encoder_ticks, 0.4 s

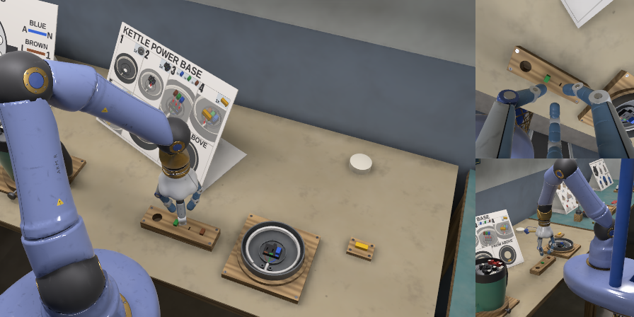R joints -53 32 -62 132 45 41 43, 394 -2 87, 0 -1 -100, 10 -100 1, 31, tips 0 -23 147, 20 12 146, -20 12 147. Torso joints 529. Base. Camera -231 -458 1117, 60 30 -74, 45 -89 1
1445,2416,1344,3547,2563,2514,2533,31,0,-23,147,20,12,146,-20,12,147,529,0,0,2048

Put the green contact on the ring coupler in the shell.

1430,2435,1388,3558,2608,2488,2544,31,0,-24,147,20,11,147,-20,12,147,529,0,0,2048
